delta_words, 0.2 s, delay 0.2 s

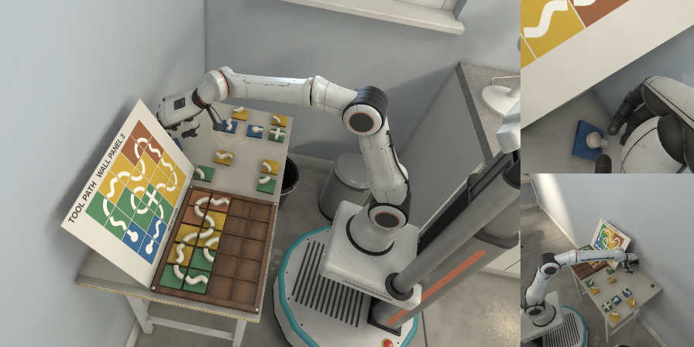R -191 884 863, -8 97 24, -98 -4 -17, 17, tips 24 39 154, 25 94 156, 9 62 106, -14 57 94, -31 55 84. Base. Camera 930, 9 77 63, 99 -11 0

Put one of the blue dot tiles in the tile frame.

R left 21 down 8 near 3 ccw 2 tipleft 1 close 1t500500499i500500500m500500500r500500500l501500500 B500500500
